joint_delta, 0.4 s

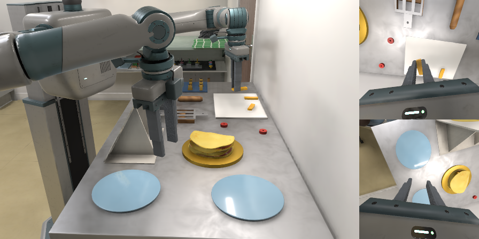R joints 99 53 -87 101 -79 94 -132, 600 -313 150, 0 11 -99, 0 99 11, 50. L joints 95 49 -88 110 -88 95 -80, 580 272 108, 4 4 -100, -63 77 0, 18. Torso joints 653. Camera 913 -831 478, -43 81 -41, 89 46 -2

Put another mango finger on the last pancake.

R500500500501500500500500 L499353504446503506753495
